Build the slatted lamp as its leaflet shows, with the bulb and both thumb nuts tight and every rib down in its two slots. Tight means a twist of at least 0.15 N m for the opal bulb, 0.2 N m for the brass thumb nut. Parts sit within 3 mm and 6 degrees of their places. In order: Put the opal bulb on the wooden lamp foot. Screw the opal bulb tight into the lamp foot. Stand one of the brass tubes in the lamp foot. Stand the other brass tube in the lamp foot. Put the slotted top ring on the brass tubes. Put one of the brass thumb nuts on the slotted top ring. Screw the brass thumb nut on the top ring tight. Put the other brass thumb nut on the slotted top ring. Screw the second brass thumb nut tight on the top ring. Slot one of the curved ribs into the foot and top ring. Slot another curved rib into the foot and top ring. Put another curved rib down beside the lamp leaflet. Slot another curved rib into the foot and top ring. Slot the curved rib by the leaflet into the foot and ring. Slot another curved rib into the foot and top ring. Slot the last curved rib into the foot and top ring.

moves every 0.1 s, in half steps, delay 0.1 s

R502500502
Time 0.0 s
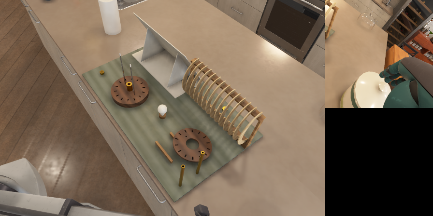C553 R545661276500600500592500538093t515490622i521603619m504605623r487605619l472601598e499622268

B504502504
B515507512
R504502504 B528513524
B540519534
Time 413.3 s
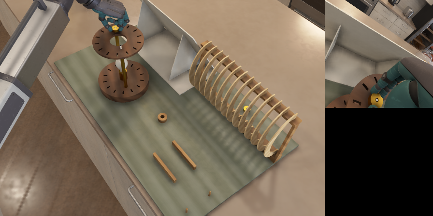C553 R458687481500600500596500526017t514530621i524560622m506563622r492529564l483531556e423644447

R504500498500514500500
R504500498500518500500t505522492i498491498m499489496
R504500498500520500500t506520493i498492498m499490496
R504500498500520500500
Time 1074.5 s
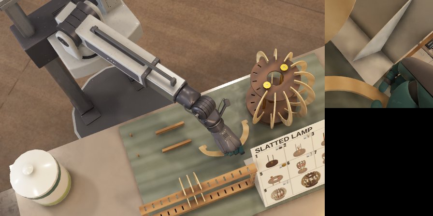C566 R507932391512599488557484419002t518531604i518563605m507533577r492530570l483531562e461885434

R472500525496520495500
R474500524496520495500
R476502526496522495500
R481506527496522493500t499502498
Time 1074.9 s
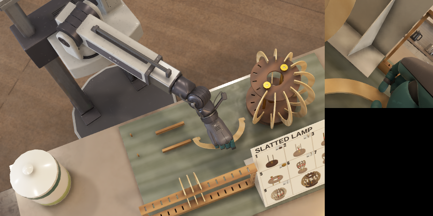C566 R501932397514598483543479412002t518531605i519563605m507533578r492530570l483531562e458887443

R480508525496522493500l500500502
R481508527496522495500
R483508526496522495500
R486510523496518495500
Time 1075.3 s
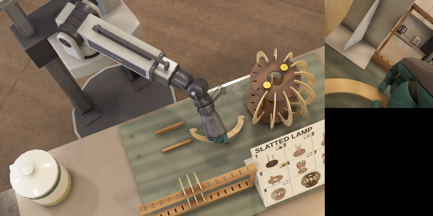C566 R498934403516596478527474407002t518531605i519563605m507533578r492530570l483531563e457890452

R487510519499516496500
R491508513499512496500
R494504508499508498500
hold
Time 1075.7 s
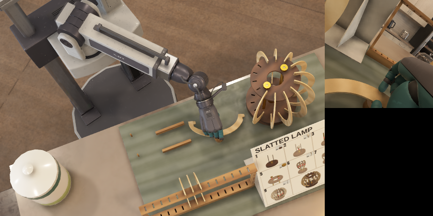C566 R495935407517595474516472406002t518531605i519563605m507533578r492530570l482531563e457892457

hold
hold
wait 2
R499502498499500498500
R499508498501502496500
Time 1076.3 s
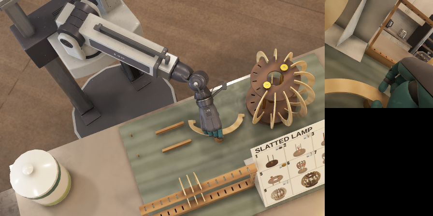C566 R495935407516595474515472405002t518531605i519563605m507533578r492530570l482531563e457892457

R499512498502502493500
R499512498502500493500
R498510499500500494500
R499508498
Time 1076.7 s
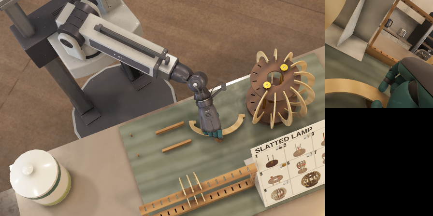C566 R496938407520595475513472405002t518531605i519563605m507533578r492530570l482531563e456894457

R499506496
R499504496
R499504498
R499504498
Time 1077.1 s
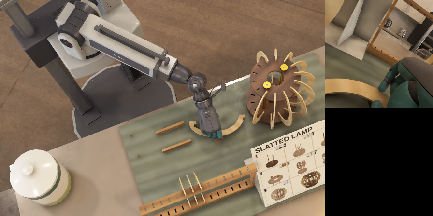C566 R495939407521594474513471405002t518531605i519563605m507533578r492530570l482531563e456895457

R499506498
hold
R499504498
R499504496
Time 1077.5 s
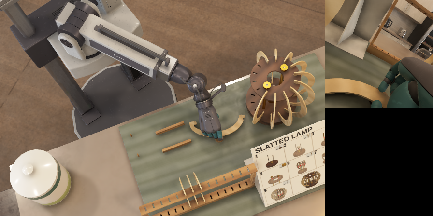C566 R496940407521594474513471405002t518531605i518563605m507533578r492530570l482531563e456896457

R499506496
R499500498
hold
R499500496
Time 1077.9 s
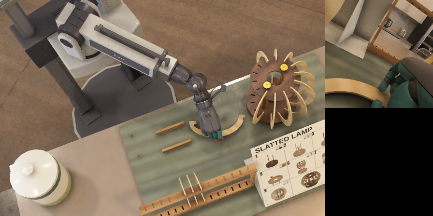C566 R496940408521594474513471405002t517531604i518563605m507533578r492530570l482531563e456896457

hold
hold
hold
Rt500501499i500497499r499500500
Ri500499500r499500500l500500501
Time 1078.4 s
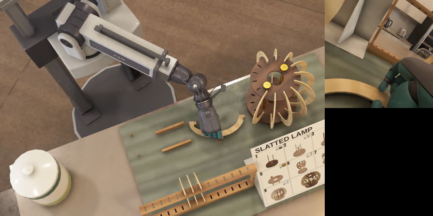C566 R496940407521594474513471405002t518531604i518563605m507533578r492530570l482531563e456896457

Rt500499500i500501500r500500499l500500499
Rr501500499l501500500
Rt500498500i500501500l501500500
Rt500498500i500502500
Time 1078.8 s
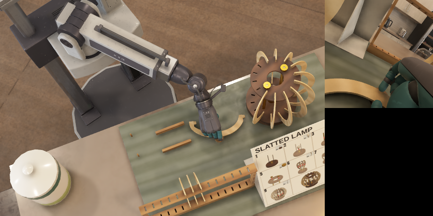C566 R496940407521594474513471405003t518530604i518564605m507533578r492530570l482531563e456896457

Rt500497500i500503500
Rt500494501i499507500m500501502r499500502l500500502
Rt500494501i499507500m500502505r499501503l500500504
Rt499496500i499505500m500502507l500500504
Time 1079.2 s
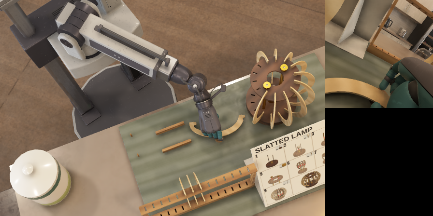C566 R496940407521594474513471405013t518525605i518570605m507534580r492530572l482530564e456896457

Rr500501503l500500504
Rm500501504r500501503l500501502
Rr500501503l501501502
Rl501501502
Rr500500502l500501502
Rl500501502
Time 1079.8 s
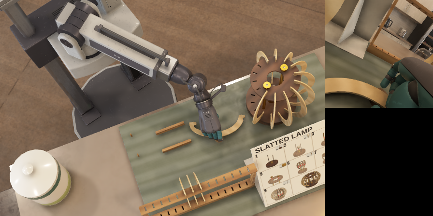C566 R496940407521594474513471405016t517523604i517573605m507536586r492531578l482532570e456896457

hold
Rl500501501
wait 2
R498494499l500500501
R496488501
R499482504501498502500
R502476508502494506500
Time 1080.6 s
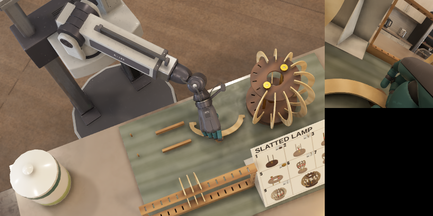C566 R495938408521594474513471405016t517523604i517573605m507536586r492531578l482532571e456894458

R514472504501486510500
R526472503501480516500
R532478503499478519500
R529486506499478519500
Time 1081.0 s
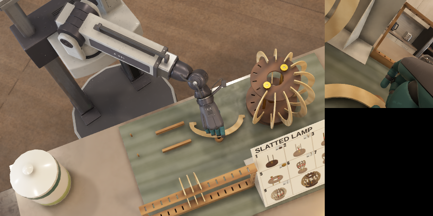C566 R499933409515596477526474407016t517523604i517573605m507536586r492531578l482532571e459888457

R523492508499478519500
R519498507501482516500
R516500506502486512500
R511500503500490508500
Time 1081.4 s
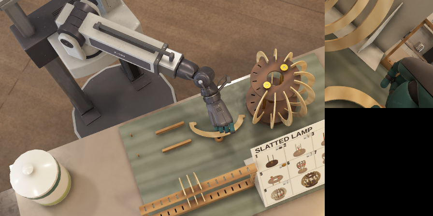C566 R504932412505597478542478412016t517523604i517573605m507536586r492531578l482532571e464886456

R504500501499494504500
R501500498
hold
hold
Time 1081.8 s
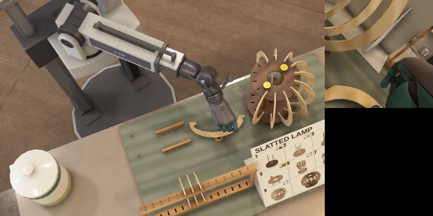C566 R505932412503597478546479414016t517523604i517573605m507536586r492531578l482532571e465886456

hold
Rt501498503i500503505m499502504
Rt502491511i500512512m498512519
Rt501480516i502523514m498532532
Rt499473514i503524509m499552531
Rt498477507i505516503m500556518
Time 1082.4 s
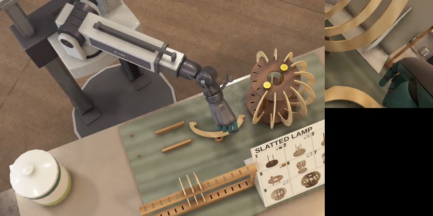C566 R505932412503597478546479414059t518505620i519594620m504565617r492531578l482532571e465886456

Rt499486502i505507500m502539505
Rt500493500i504504499m502520500
Ri502503499
Rt498502500i501500500m501498500
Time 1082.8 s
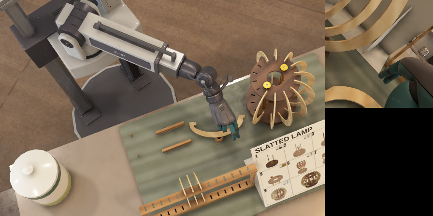C566 R505932412503597478546479414093t517491622i524602620m506604623r492531578l482532571e465886456

Rt498506500i500496501m500493500
Rt498510500i500492502m500489500
Rt499511500i500491502m500489500
Rt500511500i500494502m500489500
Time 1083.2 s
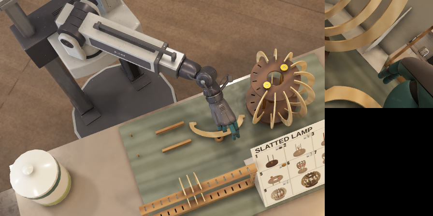C566 R505932412503597478546479414083t515498622i524597621m506596623r492531578l482532571e465886456

Rt500511500i500494502m500489500
Rt500510500i500493501m500489500
Rt500508500i500490501m500489500
Rt500506500i500489500m500489500
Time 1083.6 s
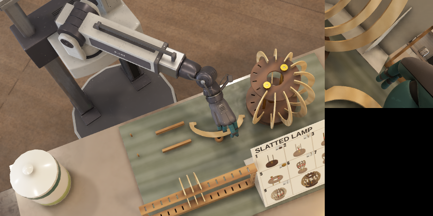C566 R505932412503597478546479414059t515511622i524588623m506582623r492531578l482532571e465886456

Rt500505500i500489500m500494500
Rt500505500i500489500m500494500
Rt500506500i500495500
Rt500507500i500495500
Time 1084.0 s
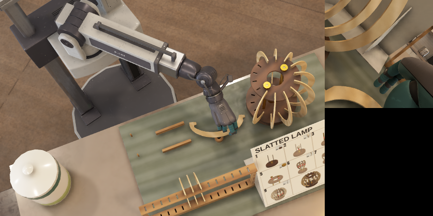C566 R505932412503597478546479414041t515518622i524575623m506573623r492531578l482532571e465886456

Rt500499499m500497499l501500500
Rt500498500i500499500m500499500
Rt500501500i500499500
Rt500501500i500499500
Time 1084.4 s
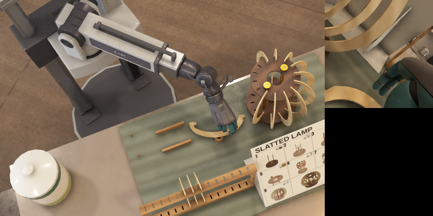C566 R505932412503597478546479414037t515519622i524572623m506570623r492531578l482532570e465886456

Rt500507499i500496500m500498499r500499497l500500499
Rt500502500i500499500m500501500r499500500l500501500
Rt500502500m500501500
Ri500502500r500500501l500500501
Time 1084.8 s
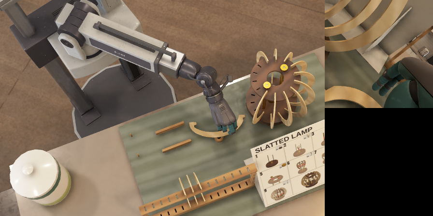C566 R505932412503597478546479414032t515523622i524571623m506571623r491531578l482532570e465886456

Ri500501500
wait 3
R501506496501500502500
R502510493
R502510493501502502500
R500510494
